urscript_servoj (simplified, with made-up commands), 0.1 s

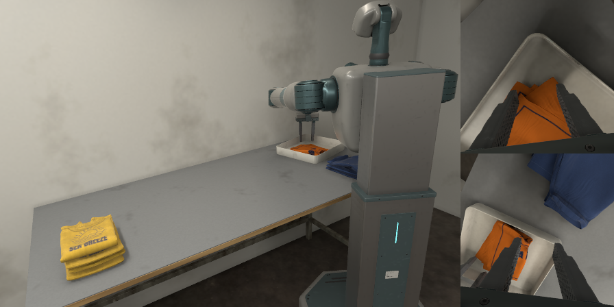R joints 90 22 -83 131 82 -92 51, 451 -10 221, 19 13 -97, -83 54 -9, 50. L joints 80 11 -93 55 85 -81 -138, 753 84 43, -1 2 -100, -5 -100 -2, 59. Torso joints 722. Base. Camera -1105 536 665, 94 1 -34, -2 -100 -8
right: servoj([1.5641, 0.3802, -1.4407, 2.2929, 1.4249, -1.6122, 0.8981])
right: rq_move(156)
left: servoj([1.4033, 0.1933, -1.6296, 0.9591, 1.4767, -1.4151, -2.4079])
left: rq_move(137)
set_torso([0.722])
set_base([0.000, 0.000, 0.0000])

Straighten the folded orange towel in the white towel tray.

left: servoj([1.3863, 0.1852, -1.6329, 0.9416, 1.4658, -1.3990, -2.4140])
left: rq_move(143)
set_base([0.000, 0.000, -0.0001])
